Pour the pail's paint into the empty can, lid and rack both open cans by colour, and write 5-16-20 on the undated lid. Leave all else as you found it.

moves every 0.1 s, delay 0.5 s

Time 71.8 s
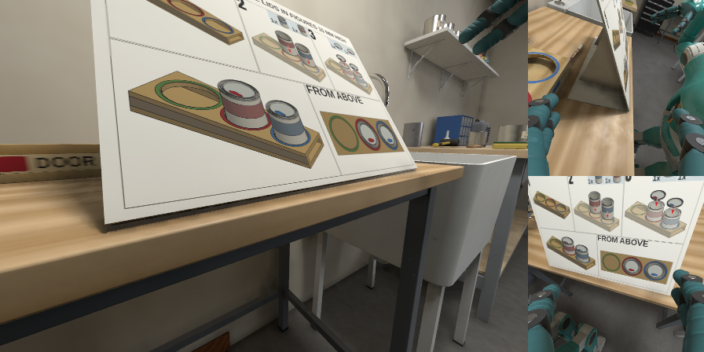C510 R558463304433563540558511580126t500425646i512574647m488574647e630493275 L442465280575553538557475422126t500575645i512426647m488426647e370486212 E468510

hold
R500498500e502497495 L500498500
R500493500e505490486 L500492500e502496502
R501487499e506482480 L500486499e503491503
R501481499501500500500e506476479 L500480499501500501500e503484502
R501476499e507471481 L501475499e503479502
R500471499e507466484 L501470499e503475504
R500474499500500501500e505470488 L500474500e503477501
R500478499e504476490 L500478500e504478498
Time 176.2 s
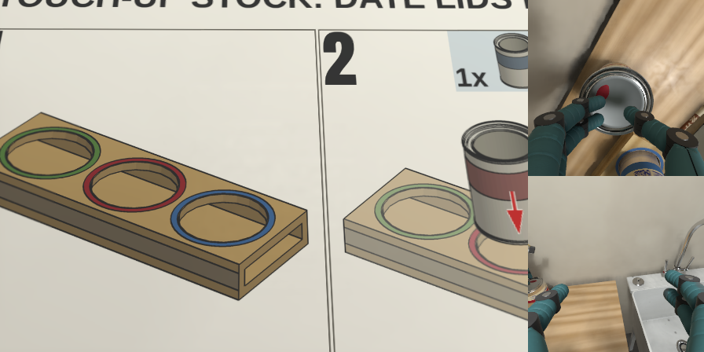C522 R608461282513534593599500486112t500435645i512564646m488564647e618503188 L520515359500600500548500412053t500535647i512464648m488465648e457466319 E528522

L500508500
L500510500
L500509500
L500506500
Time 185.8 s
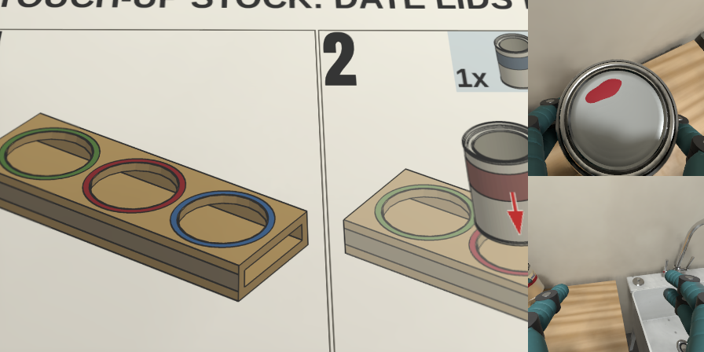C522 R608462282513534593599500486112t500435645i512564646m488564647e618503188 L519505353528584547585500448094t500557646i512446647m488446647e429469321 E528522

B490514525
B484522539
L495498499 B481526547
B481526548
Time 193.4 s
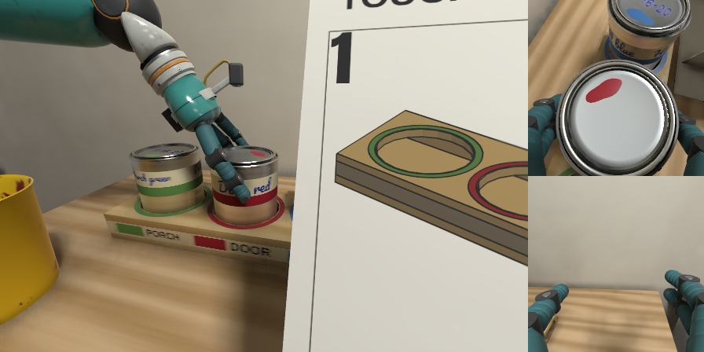C522 R608461282513534593599500486112t500435645i512564646m488564647e618503188 L492527324554584502503500400114t500566646i512436647m488435647e388473304 E528522

L490466498499498500500t500495500i500503500m500504500
L498463495495492502500t500495501i500502500m500503501
L510464492490485504500t500487502i500508502m500509502
L524471488486477505500t500499500i500501500m500502500
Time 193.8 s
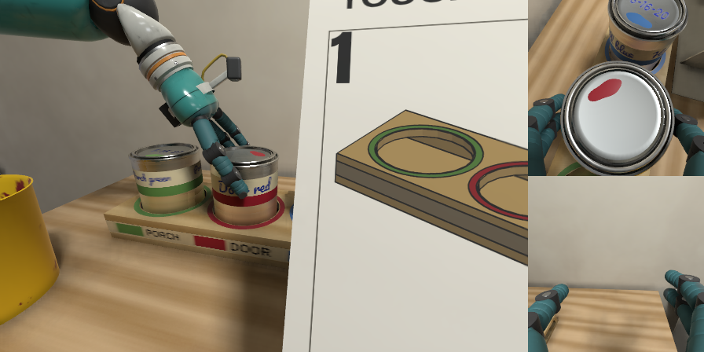C522 R608461282513534593599500486112t500435645i512564646m488564647e618503188 L491524324554584502503500400114t500566646i512436647m488435647e387472304 E528522

L535477485483470506500t500492501i500507501m500508501e543498529
L542482482482466507500t500505499i500497499m500497499e555496531
L547485481481463507500t500495500i500504500m500504500e564495529
L550491480481460508500t500505499i500497499m500496499e570493524
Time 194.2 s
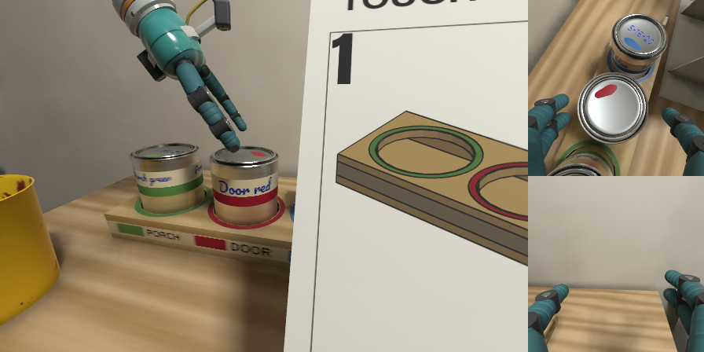C522 R608461282513534593599500486112t500435645i512564646m488564647e618503188 L490507322552586502516493402104t500560647i512439648m488439647e387464303 E528522

L552495479482457508500t500504499
L553500478484456508500
L553508478485455509500
L552515479487454509500
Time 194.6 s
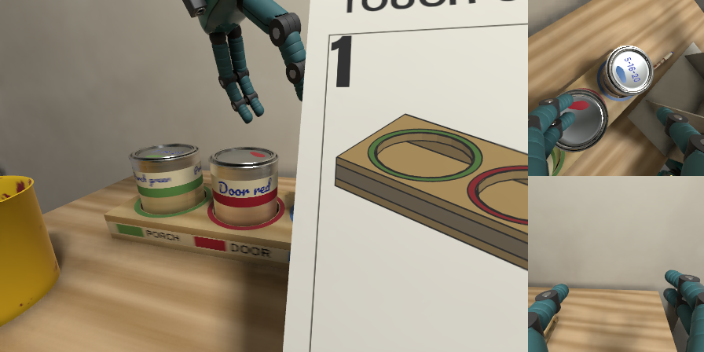C522 R608462282513534593599500486112t500435645i512564646m488564647e618503188 L508499314542591502562473427099t500558647i512441648m488443648e411463316 E528522

L549522480489454508500
L545529482490454508500
L542536483491453508500
L537541485494454508500
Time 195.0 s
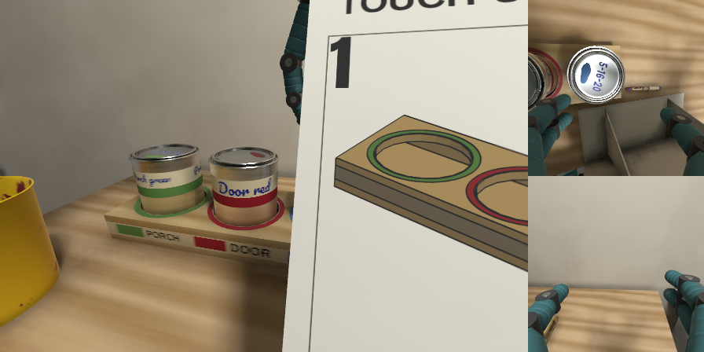C522 R608462282513534593599500486112t500435645i512564646m488564647e618503188 L531500305527596501596473489105t500562646i512440647m488440647e443459321 E528522

L532544487496455508500
L526541490497460507500
L519535492498466506500
L512523495499478503500
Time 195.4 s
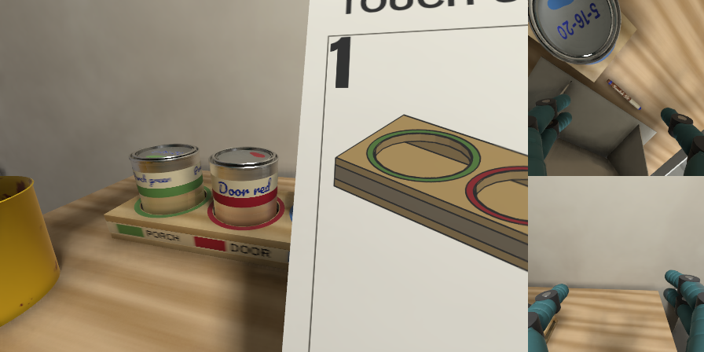C522 R608462282513534593599500486112t500435645i512564646m488564647e618503188 L548510298515599501586487550105t500562646i512440647m488440647e465460317 E528522

L505509498500491501500
hold
hold
hold
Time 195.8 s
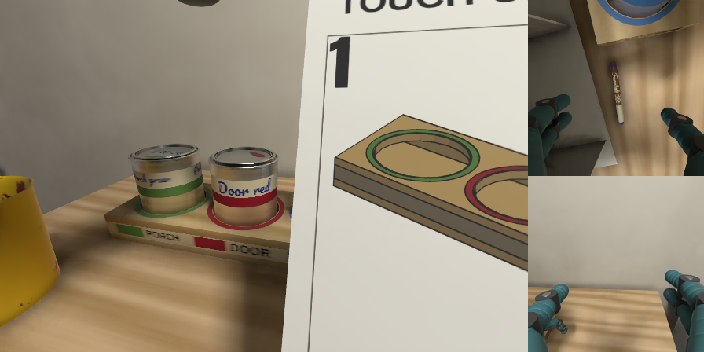C522 R608462282513534593599500486112t500435645i512564646m488564647e617503188 L561528292502600500539499592105t500562646i512440647m488440647e485468307 E528522

Lt500501500i500499500m500498500
Lt500505500i500495500m500495500
Lt500508500i500491500m500491500
Lt500507501i500489500m500490500
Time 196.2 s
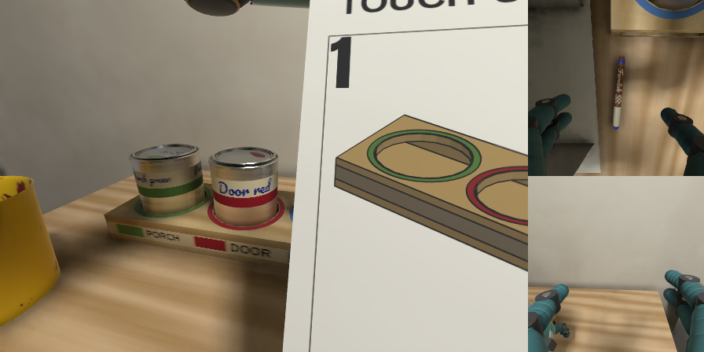C522 R608462282513534593599500486112t500435645i512564646m488564647e618503188 L563532291499600500526500597105t500562646i512440647m488440647e490471303 E528522

Lt500508500i500491500m500492500
hold
Li500499500m500498500
hold
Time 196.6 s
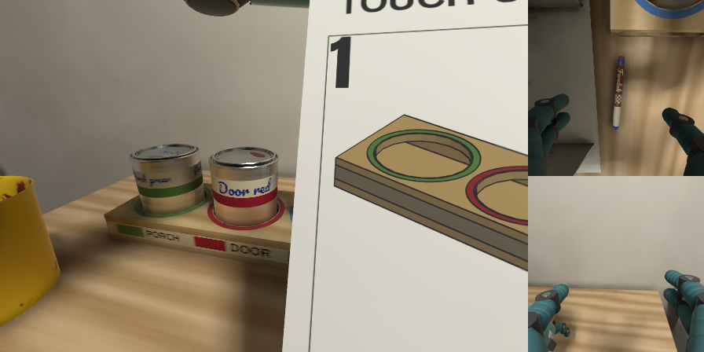C522 R608462282513534593599500486112t500435645i512564646m488564647e617503188 L563532291500600500526500597112t500565646i512437647m488436647e490471303 E528522

Li500501500m500501500
L499503501t500491500i500509500m500509500
L497507504500501500500t500488500i500512500m500512500
L496510505500502500500t500490499i500510499m500511499
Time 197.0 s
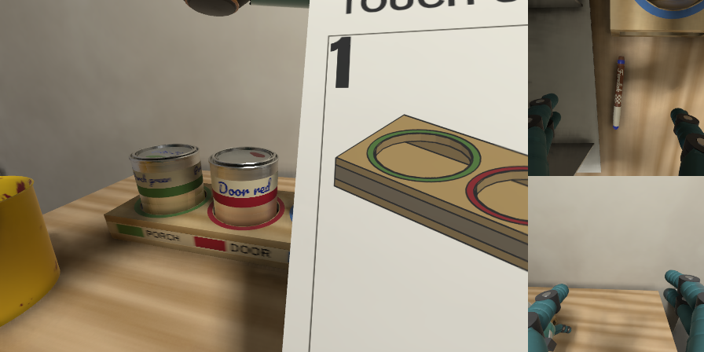C522 R608462282513534593599500486112t500435645i512564646m488564647e617503188 L563532291500600500526500597126t500574646i512425647m488426647e490471303 E528522

L496510505500502500500t500492499i500509499m500510499
L497509503t500494500i500510500m500511500
L498506501t500494500i500511500m500512500
L499505500t500494500i500512500m500512500
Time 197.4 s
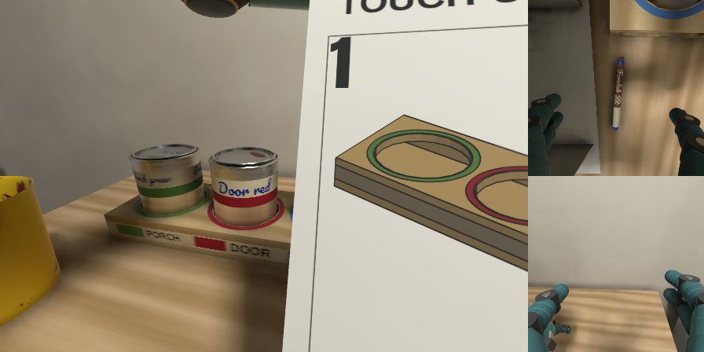C522 R608462282513534593599500486112t500435645i512564646m488564647e617503188 L563534292500600500527500596115t500567646i512435648m488434647e489472304 E528522

L500504500t500493500i500511498m500512495
L500505500t500492500i500511492m500512490
L500506500t500492499i500512486m500513485
L500510500t500491497i500512487m500511489
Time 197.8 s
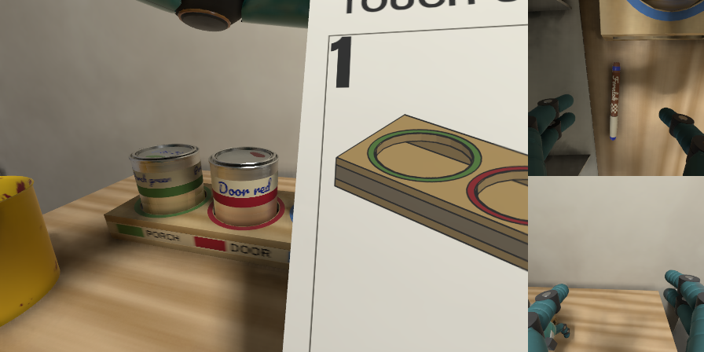C522 R608462282513534593599500486112t500435645i512564646m488564647e618503188 L561537294500600500528500596093t500558646i512447647m488448647e488474304 E528522

L500515500t500491493i500511492m500509494
L501519500t500491489i500504496m500503498
L501520500t500488487i500502499m500503500
L500520500t500489490i500503499
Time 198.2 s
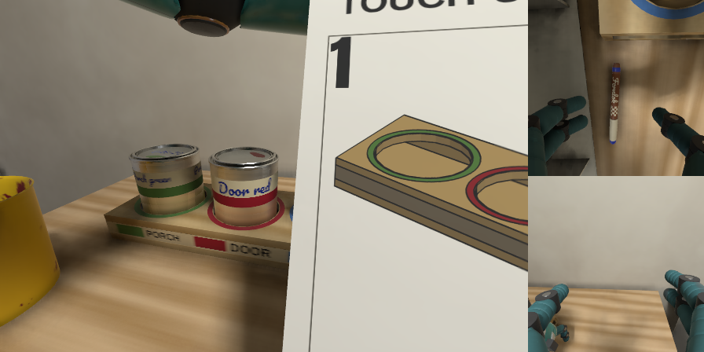C522 R608462282513534593599500486112t500435645i512564646m488564647e617503188 L561540294499600500528500596068t500549646i512463639m488465637e488475304 E528522

L500517500t500492495m500502500
L500513500t500502504i500503499m500503499
L500511500t500498503i500507498m500507497
L500507500t500500499i500500501m500500499
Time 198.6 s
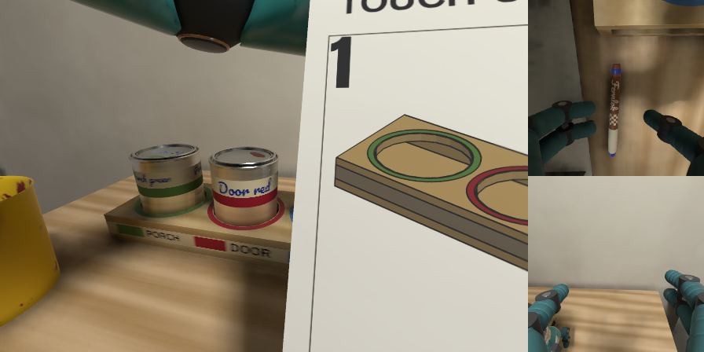C522 R608462282513534593599500486112t500435645i512564646m488564647e617503188 L561547294499600500528500596046t500535635i512471631m488472631e488479303 E528522

Lt500497498i500499501
Li500497501m500497501
Lm500498501
L499503499t500498500i500499501m500500501
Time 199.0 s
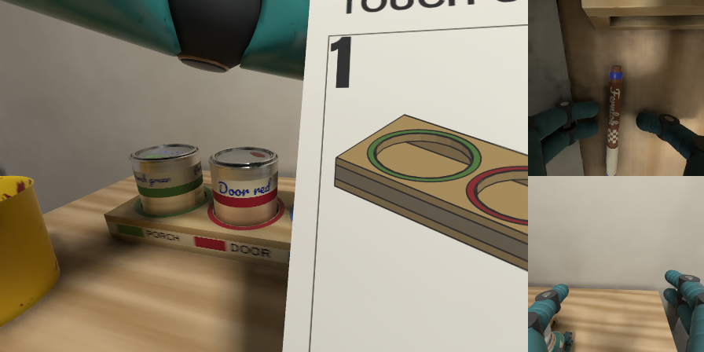C522 R608462282513534593599500486112t500435645i512564646m488564647e618503188 L561553294499600500528500596038t500530631i512475630m488475631e489482303 E528522

Lt500494501i500504501m500504501
Li500505501m500505501
Lt500489501i500510501m500511501
Lt500498499i500502499m500502499
